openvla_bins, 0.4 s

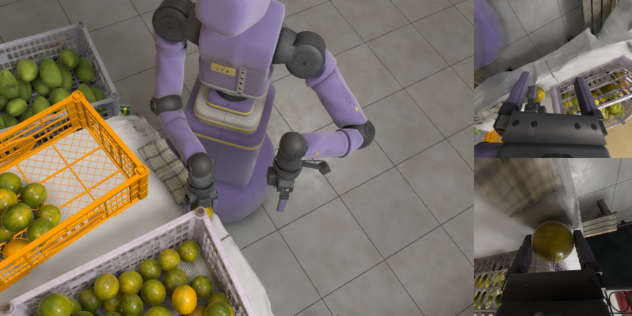R -97 137 1399, -4 67 74, 95 -19 23, 60. L 106 94 1306, -12 68 72, 5 73 -68, 68. Camera 1331, 12 -47 -87

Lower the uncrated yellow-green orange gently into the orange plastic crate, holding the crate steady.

126 86 83 132 118 114 206 122 125 128 127 131 131 255
